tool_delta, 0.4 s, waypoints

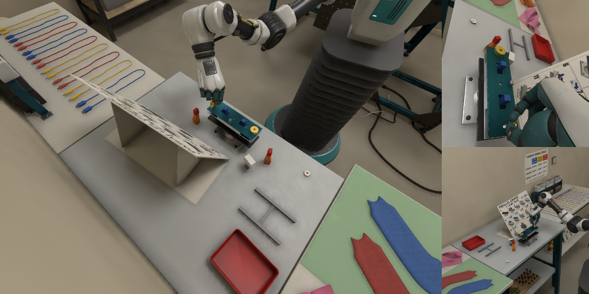R -7 505 472, 0 100 0, 32 0 -95, 0, tips 15 39 121, 17 57 123, 6 45 63, -10 43 56, -22 42 51. Base. Camera 630, 2 87 50, 100 -2 0

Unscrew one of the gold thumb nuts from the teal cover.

R498486493500500505500t501507498i502491497m500499500r500500500l500500500 B500500500
